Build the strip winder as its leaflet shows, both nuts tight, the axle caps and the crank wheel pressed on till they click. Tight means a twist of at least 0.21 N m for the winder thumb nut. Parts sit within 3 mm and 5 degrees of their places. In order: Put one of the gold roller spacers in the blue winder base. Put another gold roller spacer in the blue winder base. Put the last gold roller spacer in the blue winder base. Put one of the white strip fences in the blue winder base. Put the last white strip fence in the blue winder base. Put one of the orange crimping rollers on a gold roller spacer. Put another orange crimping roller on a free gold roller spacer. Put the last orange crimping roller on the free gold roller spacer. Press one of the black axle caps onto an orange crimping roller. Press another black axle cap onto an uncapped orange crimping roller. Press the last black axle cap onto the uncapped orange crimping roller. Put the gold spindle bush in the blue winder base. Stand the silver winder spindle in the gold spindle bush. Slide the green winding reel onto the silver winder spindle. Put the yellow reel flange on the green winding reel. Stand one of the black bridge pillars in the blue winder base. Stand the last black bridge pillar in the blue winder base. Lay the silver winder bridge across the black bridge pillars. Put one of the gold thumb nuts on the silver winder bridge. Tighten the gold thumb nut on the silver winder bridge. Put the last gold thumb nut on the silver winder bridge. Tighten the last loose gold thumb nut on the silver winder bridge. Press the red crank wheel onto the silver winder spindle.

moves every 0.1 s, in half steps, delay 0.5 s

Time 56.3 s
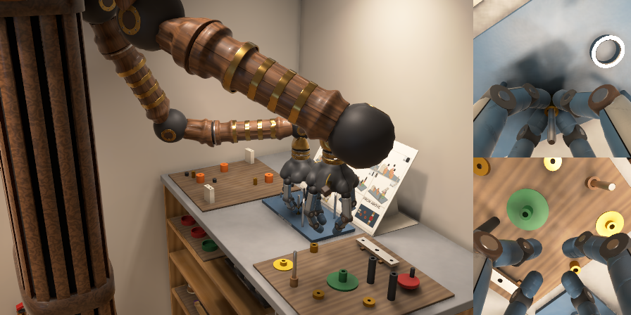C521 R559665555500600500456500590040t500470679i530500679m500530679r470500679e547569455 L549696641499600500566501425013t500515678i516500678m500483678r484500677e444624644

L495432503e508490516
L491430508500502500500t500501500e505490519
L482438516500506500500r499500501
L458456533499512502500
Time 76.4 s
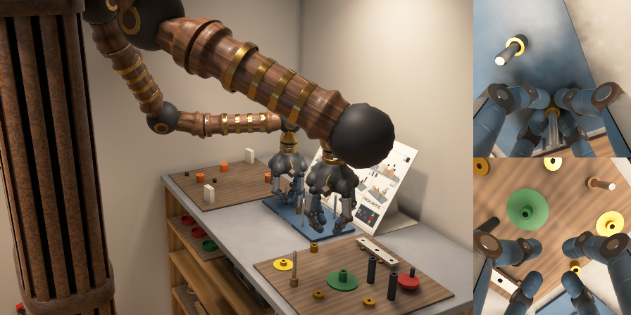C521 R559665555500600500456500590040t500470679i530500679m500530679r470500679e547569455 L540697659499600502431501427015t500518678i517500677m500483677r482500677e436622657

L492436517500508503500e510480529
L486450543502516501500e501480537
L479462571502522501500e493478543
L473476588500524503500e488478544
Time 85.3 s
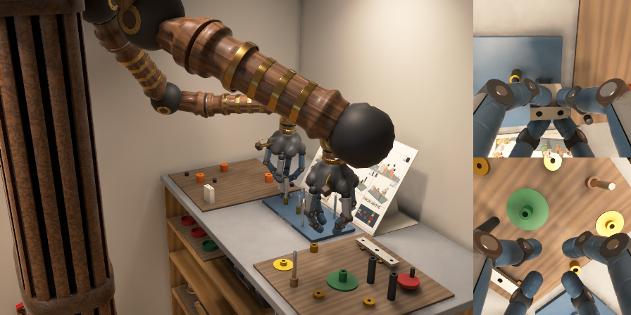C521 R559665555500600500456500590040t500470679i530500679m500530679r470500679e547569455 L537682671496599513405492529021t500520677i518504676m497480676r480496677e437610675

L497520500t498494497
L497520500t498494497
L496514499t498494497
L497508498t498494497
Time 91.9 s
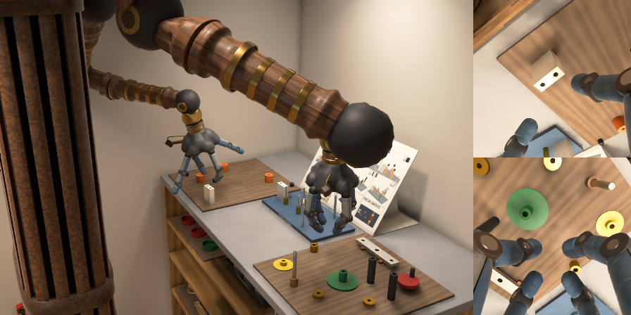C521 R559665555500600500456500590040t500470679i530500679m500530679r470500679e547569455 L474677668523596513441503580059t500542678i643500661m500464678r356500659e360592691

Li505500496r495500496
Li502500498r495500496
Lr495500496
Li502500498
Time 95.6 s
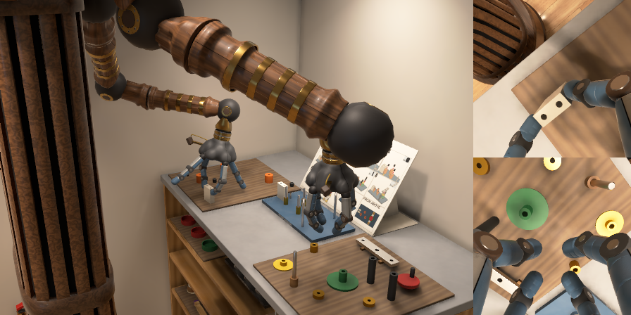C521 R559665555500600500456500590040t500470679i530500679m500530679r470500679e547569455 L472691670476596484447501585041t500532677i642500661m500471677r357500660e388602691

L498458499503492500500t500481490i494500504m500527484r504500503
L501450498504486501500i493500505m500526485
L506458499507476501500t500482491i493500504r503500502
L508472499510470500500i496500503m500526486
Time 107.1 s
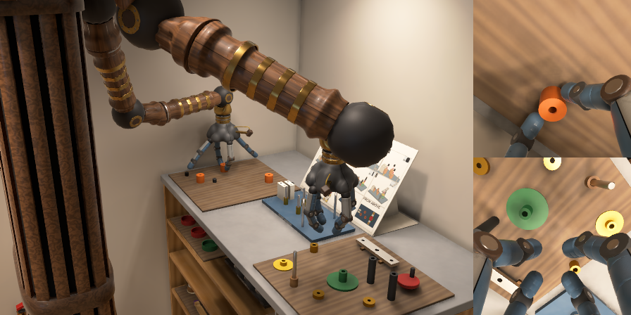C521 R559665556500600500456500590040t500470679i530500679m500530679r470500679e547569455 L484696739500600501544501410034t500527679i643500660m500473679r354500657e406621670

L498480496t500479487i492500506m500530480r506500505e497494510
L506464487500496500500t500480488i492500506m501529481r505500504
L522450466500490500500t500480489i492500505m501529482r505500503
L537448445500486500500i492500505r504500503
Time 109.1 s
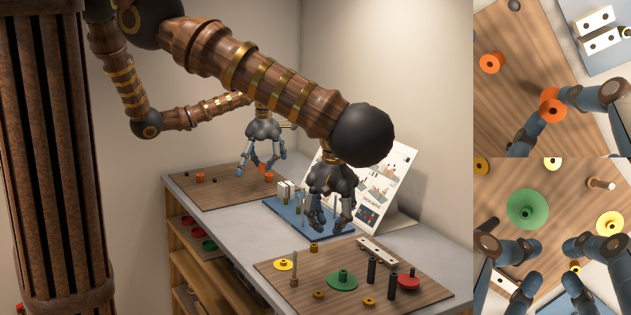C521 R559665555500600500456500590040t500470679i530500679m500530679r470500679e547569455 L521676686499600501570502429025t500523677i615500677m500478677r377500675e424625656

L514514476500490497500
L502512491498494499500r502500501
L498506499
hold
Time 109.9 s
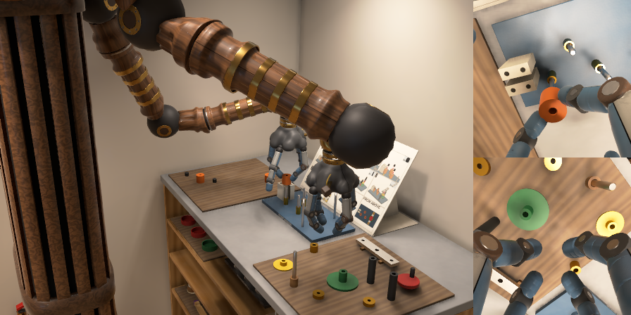C521 R559665555500600500456500590040t500470679i530500679m500530679r470500679e547569455 L540675659498600501583502444025t500523677i615500677m500478677r383500676e437623653

L496512502500500497500
L497512500
L497514500
L499516502
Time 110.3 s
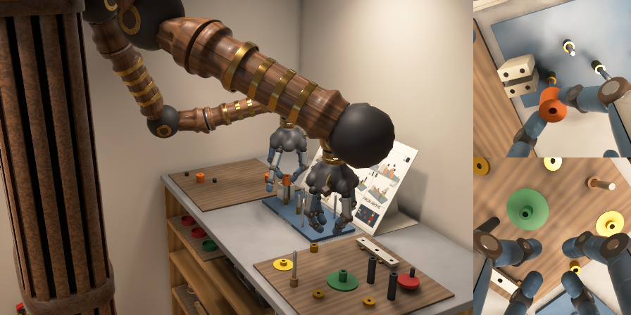C521 R559665555500600500456500590040t500470679i530500679m500530679r470500679e547569455 L540676659499600500583501444025t500523677i615500677m500478677r384500677e437623653

L497512500
L497506500
L497502500
hold
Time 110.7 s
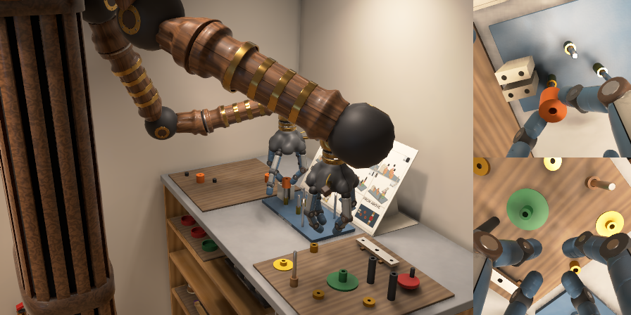C521 R559665555500600500456500590040t500470679i530500679m500530679r470500679e547569455 L540679659500600500583500445025t500523677i615500677m500478677r384500677e436624651

hold
L497510500
L497520500
L497528500
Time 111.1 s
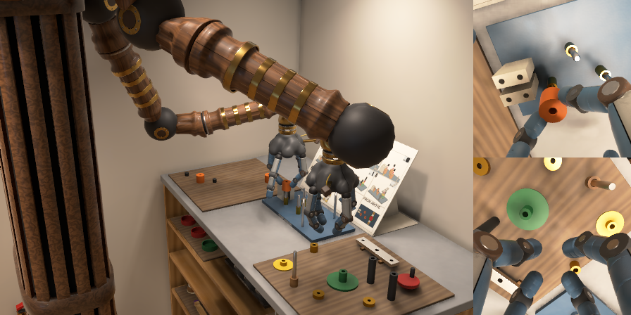C521 R559665555500600500456500590040t500470679i530500679m500530679r470500679e547569455 L540681659500600500583500445025t500523677i615500677m500478677r384500677e435625651

L497530500t500486493m502519490
L497524500t500495498m501507497
L496514502t500501500m500499500
Lt500501500
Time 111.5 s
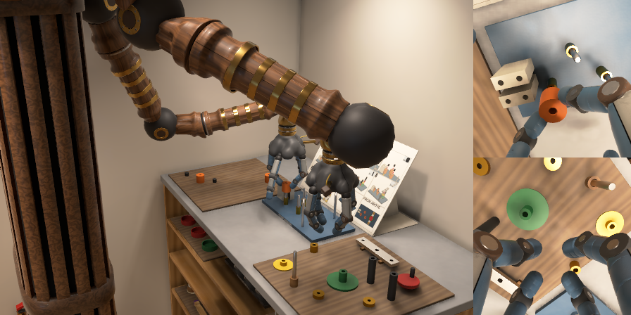C521 R559665555500600500456500590040t500470679i530500679m500530679r470500679e547569455 L540683659500600500583500445025t500523677i615500677m500478677r384500677e435625650

Lt500502500m500498500
L497502500t500502500m500498500
L497498500t500506500i506500497m500494500r494500497
L497490500t500507500i518500491m500493501r483500491
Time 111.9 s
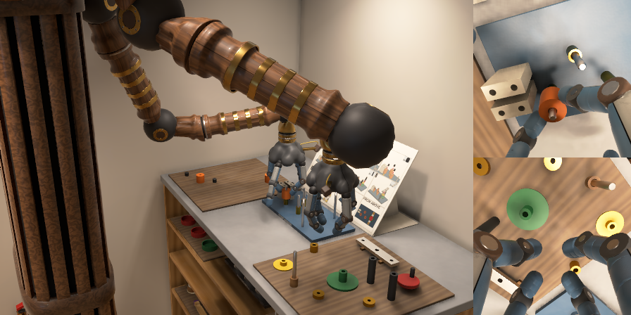C521 R559665555500600500456500590040t500470679i530500679m500530679r470500679e547569455 L540689659500600500583500445027t500524678i615500677m500477677r384500677e435625649

L497478500i520500489m500493501r480500489
L496464502t500503501i519500488m500495501r482500488e508490516
L493454505i513500490m500497501r488500491e508490519
L483456518i510500492r491500493e500494516
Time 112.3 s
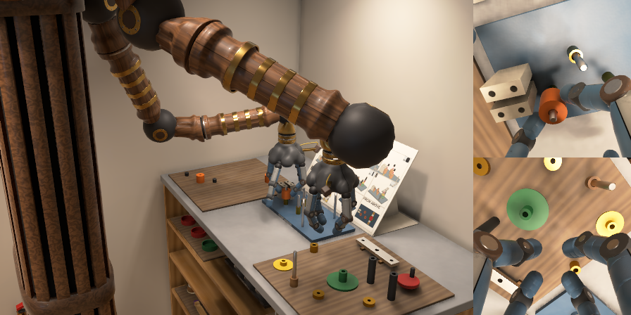C521 R559665555500600500456500590040t500470679i530500679m500530679r470500679e547569455 L540689659500600500583500445032t500526678i615500677m500475677r384500677e435626649

L471466530499500502500i506500495r490500491
L466478537i504500497r495500496
L467490535500500503500r497500497
L474496526
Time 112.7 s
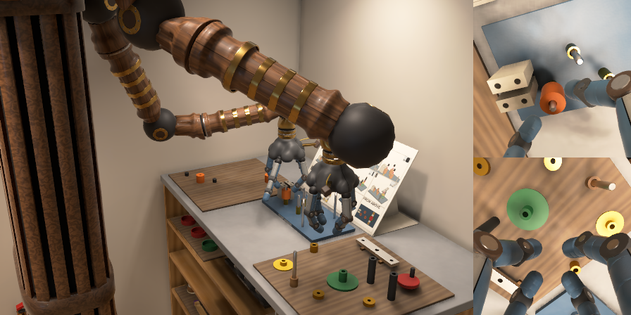C521 R559665555500600500456500590040t500470679i530500679m500530679r470500679e547569455 L540683659501600501583500445046t500533678i637500665m500467678r363500665e434625650

L485498516r499500499
L491498508i501500499
hold
hold
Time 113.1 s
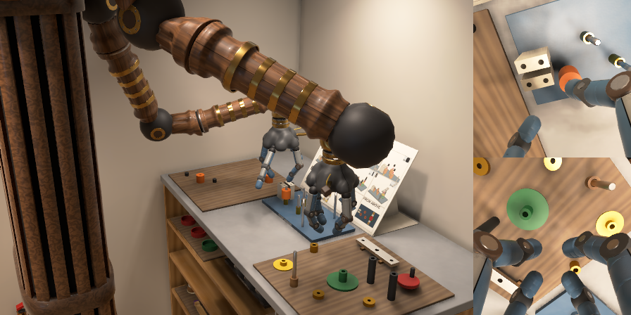C521 R559665555500600500456500590040t500470679i530500679m500530679r470500679e547569455 L534677665500600500583500445048t500534679i646500658m500467679r355500658e431626651

hold
Lt500504502i500500499m500496502r502500502
Lt500522506i492500506m500478506r510500508
Lt500545506i480500513m500451506r523500515
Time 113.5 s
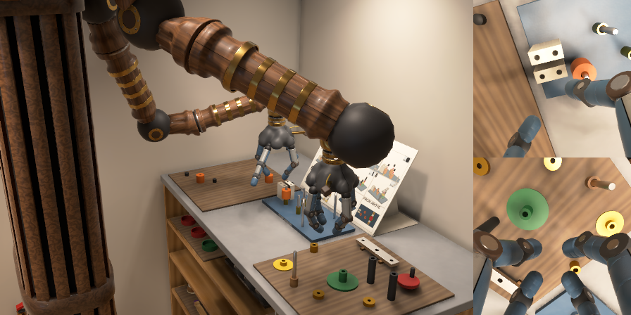C521 R559665555500600500456500590040t500470679i530500679m500530679r470500679e547569455 L531677669499600500583501445048t500534679i645500659m500467679r354500657e429626651

Lt500560501i477500514m500437500r531500518
Lt500550495i480500510m500445494r526500513
Lt500531493i485500506
Lt500516495
Lr502500501
hold
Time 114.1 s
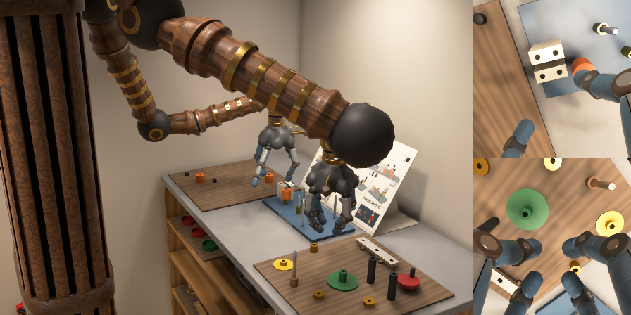C521 R559665555500600500456500590040t500470679i530500679m500530679r470500679e547569455 L531677669499600500583501445092t500556685i634500668m500445685r364500665e430626651

Lt500499500
L496494502t500488500i494500500m500505499r507500500
L493484502t500486500i488500500m500511500r512500500
L479476514500502500500t500489500i488500500m500511500r512500500
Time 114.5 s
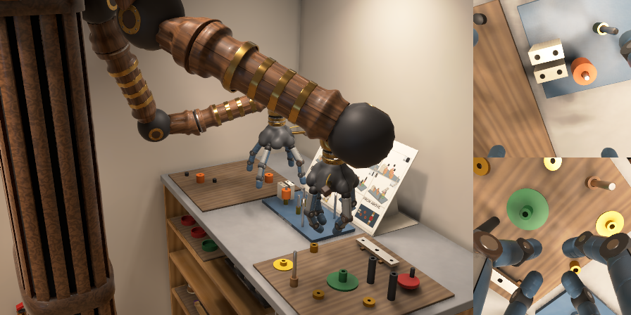C521 R559665555500600500456500590040t500470679i530500679m500530679r470500679e547569455 L531677669499600500583501445196t500608679i612500678m500392680r389500678e430626651

L455472528t500493500i489500500m500512500r512500500
L433480539500502500500t500495500i489500500m500511500r512500500e461510497
L419494548t500496500i488500500m500511500r512500500
L412506553499502502500t500495500i488500500m500511500r512500500
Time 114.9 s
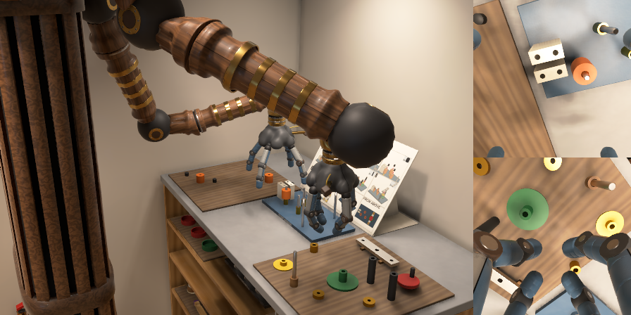C521 R559665555500600500456500590040t500470679i530500679m500530679r470500679e547569455 L531677669499600500583501445196t500608679i609500679m500392679r392500679e430626651

L412512553499504502500t500493500i488500500m500511500r512500500
L412514555t500492500i488500500m500511500r512500500
L412516555500502503500t500491500i488500500m500512500r512500500
L412516553t500491500i488500500m500512500r512500500e471510472
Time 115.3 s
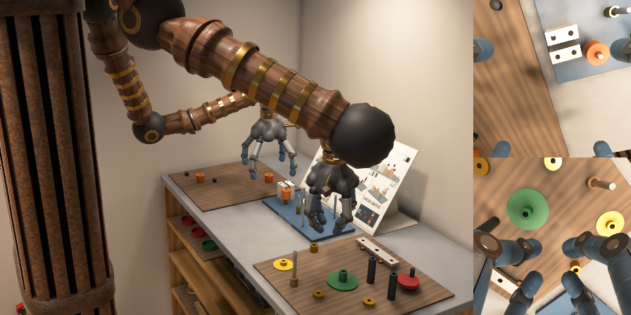C521 R559665555500600500456500590040t500470679i530500679m500530679r470500679e547569455 L523672674500600501583501444167t500594679i593500679m500408679r408500679e424628650

L411516554503502502500t500491500i488500500m500512500r512500500e474510472
L411516554502504501500t500491500i488500500m500512500r512500500
L412516553t500491500i488500500m500512500r512500500
L412516553500502503500t500489500i488500500m500512500r512500500
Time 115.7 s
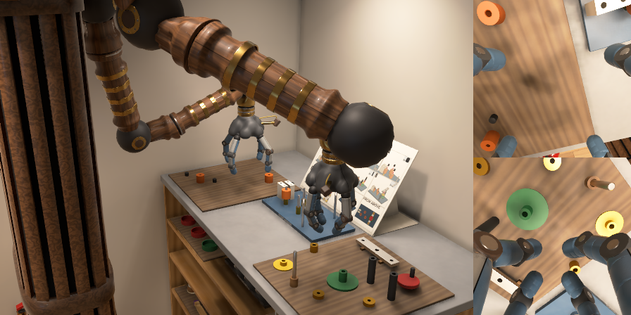C521 R559665555500600500456500590040t500470679i530500679m500530679r470500679e547569455 L504673686500600500581500442146t500586679i578500679m500421679r423500679e413632641

L413520551t500488500i488500500m500512500r512500500
L425524545502502501500t500488500i488500500m500513500r512500500
L441528535502504501500t500488500i488500500m500513500r512500500
L458526523t500488500i487500500m500513500r512500500
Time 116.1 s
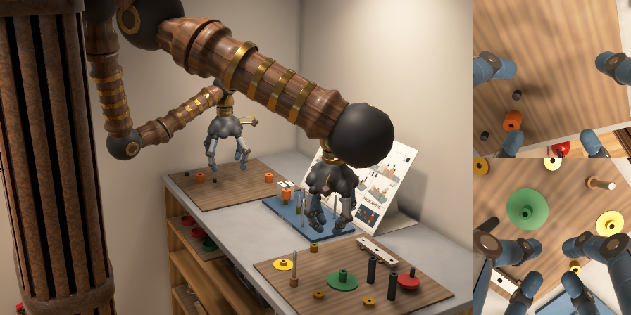C521 R559665555500600500456500590040t500470679i530500679m500530679r470500679e547569455 L485677697500600500580500440120t500575679i564500679m500435679r437500679e408635633

L477522513t500487500i489500500m500512500r510500500
L492514504t500487500i494500500m500506500r505500500
Lt500487500i496500500m500504500r504500500
Lt500497499i494500498m500506498r506500498
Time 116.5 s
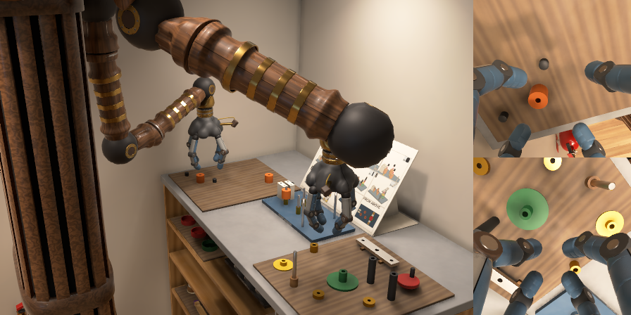C521 R559665555500600500456500590040t500470679i530500679m500530679r470500679e547569455 L467681708500600500579500439092t500561679i550500679m500450679r451500679e406636628

Lt500491496i483500493m500517493r517500493
Lt500498500i499500500m500501500r501500500
L497504500t500492498i494500498m500506498r506500498
L497512500t500503502i509500504m500491504r491500504
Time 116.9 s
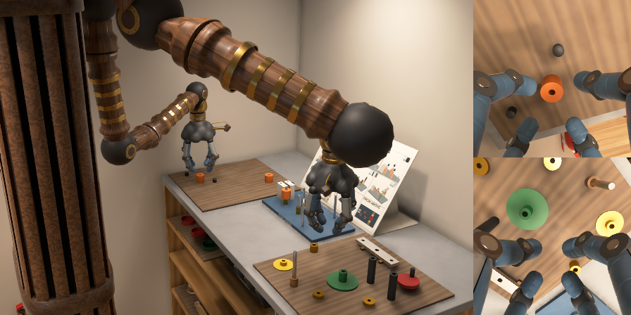C521 R559665555500600500456500590040t500470679i530500679m500530679r470500679e547569455 L462686712500600500578501438062t500545679i537500679m500463679r463500679e405636626

L497520500t500500501i506500502m500494502
L497530500
L497534500
L497530500r499500500
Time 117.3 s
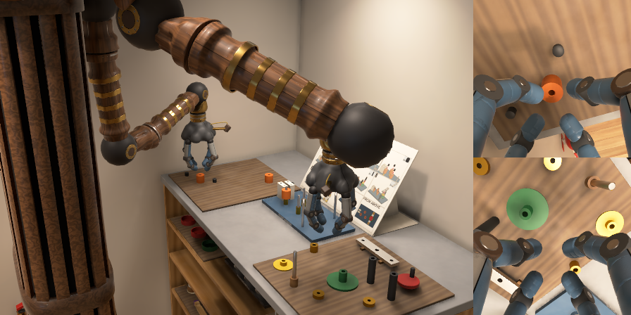C521 R559665555500600500456500590040t500470679i530500679m500530679r470500679e547569455 L462686712499600501578501438041t500535677i526500675m500474676r474500675e406636626

L497520500t500495500i494500500m500506500r506500500
L497512500t500490500i489500500m500511500r512500500
L498506499t500498499i496500498m500504498r505500498
L498502499t500489495i484500492m500517492r517500492
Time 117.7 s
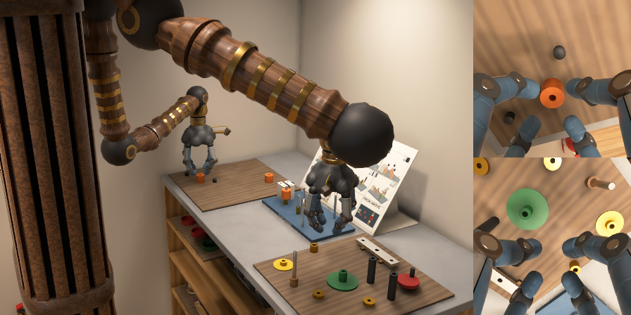C521 R559665555500600500456500590040t500470679i530500679m500530679r470500679e547569455 L462691712499600500578501438049t500535679i534500679m500467679r466500679e406636625

L498500499500502500500t500497500i496500500m500504500r504500500
Lt500499501i503500502m500500502r497500502
Lt500499499i496500498m500503498r505500497
Lt500488493i480500488m500519488r520500487
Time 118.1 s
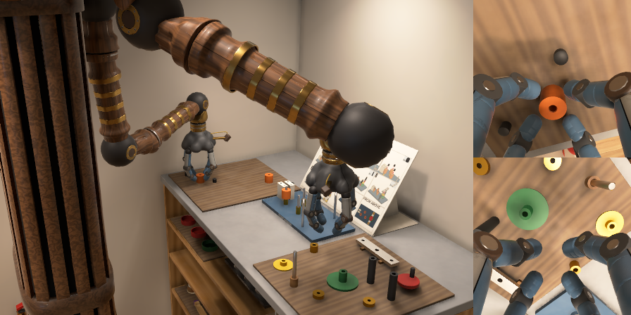C521 R559665555500600500456500590040t500470679i530500679m500530679r470500679e547569455 L462696712499600501578501438040t500530679i530500679m500470679r470500679e406637624

L497492500t500480487i469500480m500530479r531500479
L498480499t500480487i470500480
L512466492500504500500r529500481
L532452479500510500500
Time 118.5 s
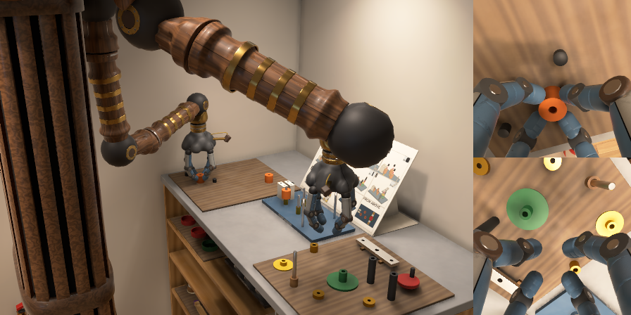C521 R559665555500600500456500590040t500470679i530500679m500530679r470500679e547569455 L462696712499600501578501437030t500526678i525500678m500477678r476500678e406637624

L554450464500512500500t500481489
L573460453500514500500
L586472446500516500500e501494537
L589478443500516500500
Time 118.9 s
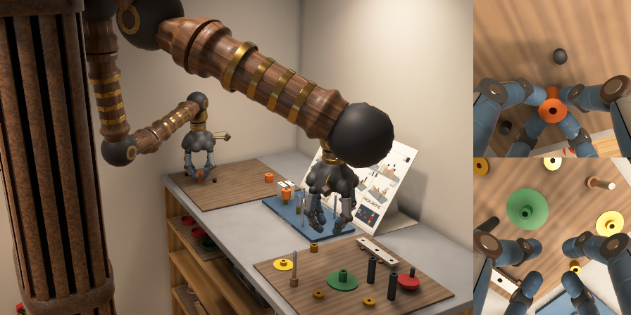C521 R559665555500600500456500590040t500470679i530500679m500530679r470500679e547569455 L462695712499600501578501437025t500523676i522500676m500479675r478500675e406637624

L588482445498514499500
L589484443498514499500
L588482445498514499500
L589482443498516499500
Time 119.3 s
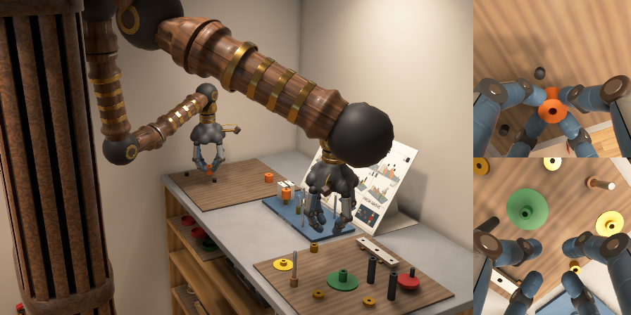C521 R559665555500600500456500590040t500470679i530500679m500530679r470500679e547569455 L473685705499600501572501431025t500523676i522500676m500479675r478500675e407636627

L589482443497516498500e535478562
L591480444498514496500e544474561
L589482446500514497500
L591484444500516497500
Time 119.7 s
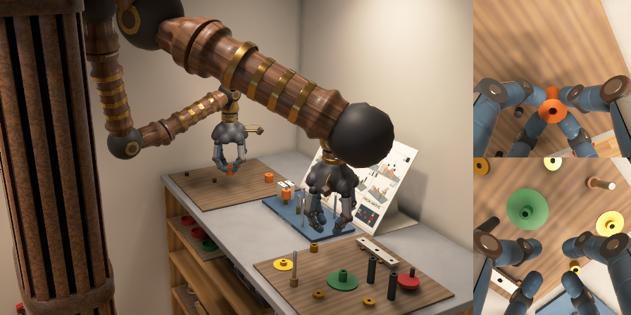C521 R559665555500600500456500590040t500470679i530500679m500530679r470500679e547569455 L493681693498600502564502423025t500523676i522500676m500479675r478500675e409634636

L591484444498516496500
L589482446498514496500e572464537
L589482446498514496500e578460534
L586486446498516499500
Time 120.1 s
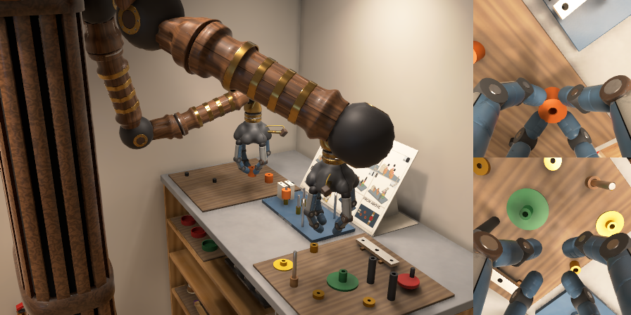C521 R559665555500600500456500590040t500470679i530500679m500530679r470500679e547569455 L513677680498600501555502416025t500523676i522500676m500479675r478500675e417630648

L580494451498516499500
L565502460498514496500
L545508472498512496500m501527482
L523514487498512496500
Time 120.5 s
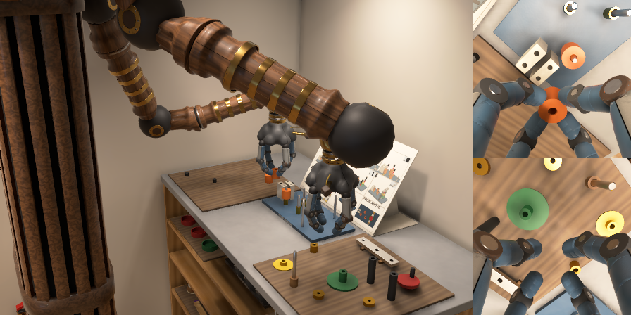C521 R559665555500600500456500590040t500470679i530500679m500530679r470500679e547569455 L534674668498600502545502411025t500523676i522500676m500479675r478500675e432623657

L507512498498508496500
L497506500
hold
hold
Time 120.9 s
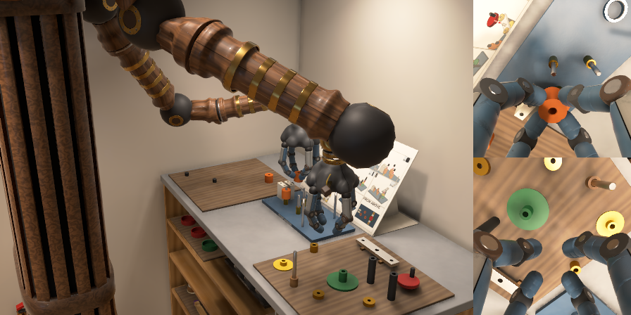C521 R559665555500600500456500590040t500470679i530500679m500530679r470500679e547569455 L551673657498600501534502406025t500523676i522500676m500479675r478500675e448615660

hold
L498506503498500496500
L496512505497500495500
L495514503
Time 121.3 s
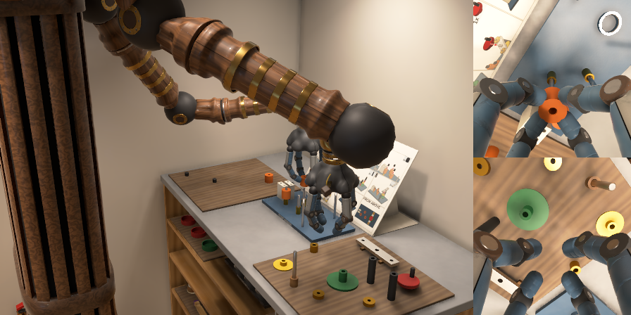C521 R559665555500600500456500590040t500470679i530500679m500530679r470500679e547569455 L555675655499600501528501404025t500523676i522500676m500479675r479500675e450614659

L496512502498500499500
L496514502
L497516500e503496505
L497514500
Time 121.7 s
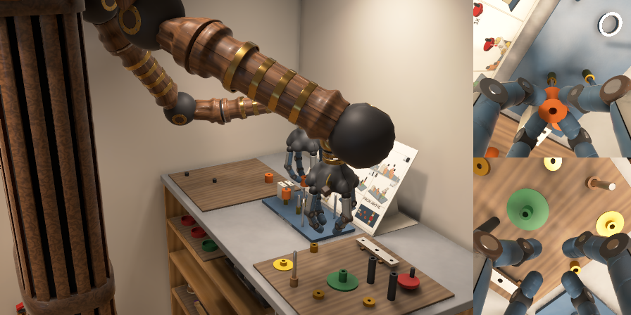C521 R559665555500600500456500590040t500470679i530500679m500530679r470500679e547569455 L555676655501600500528500404025t500523676i522500676m500479675r479500675e450615659

L496508502
hold
Lt500481488i470501480m501526483
hold
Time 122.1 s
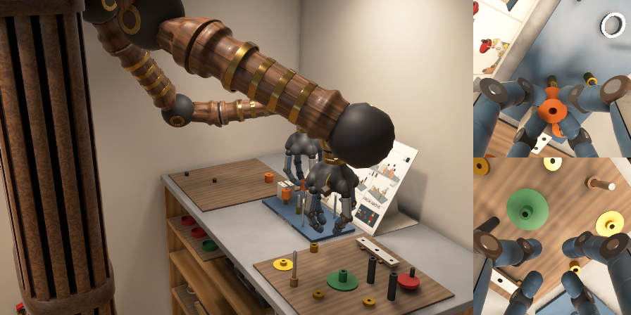C521 R559665555500600500456500590040t500470679i530500679m500530679r470500679e547569455 L555680655502600499528498404025t500523676i522500676m500479675r479500675e448616658

hold
L497510500
L497520500
L497528500
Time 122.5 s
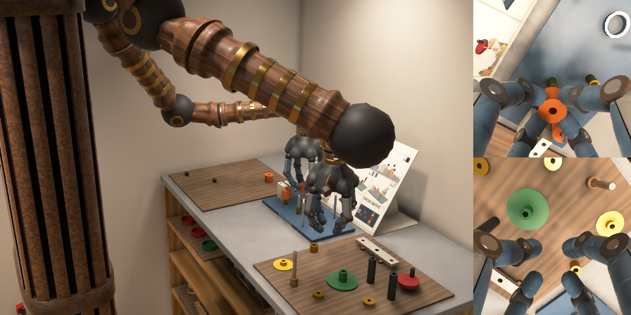C521 R559665555500600500456500590040t500470679i530500679m500530679r470500679e547569455 L555682655502600499528498404025t500523676i522500676m500479675r479500675e448616659

L497530500t500485492i477500486m501520488r522500487
L497524500t500495497i492500496m500507496r508500496
L497512500t500501500i501500500m500499500r499500500
L497504500t500501500i501500500m500499500r499500500
Lt500502500i501500500m500499500r499500500
